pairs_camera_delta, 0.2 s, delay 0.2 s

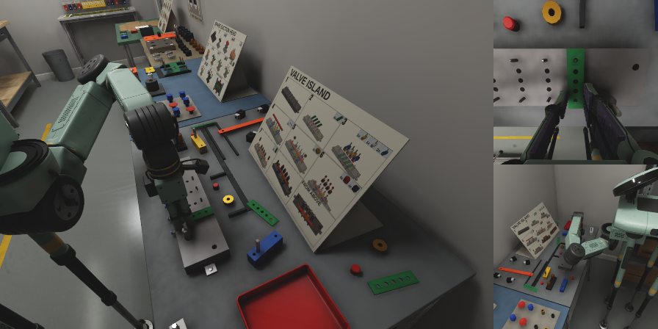R -154 122 589, 6 77 64, 40 57 -72, 25. Base. Camera 517, -6 -77 -64

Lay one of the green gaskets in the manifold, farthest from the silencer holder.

position x=+1 y=+3 z=+4 rotation rx=+0.1 ry=+0.0 rz=+0.0 grip=-4
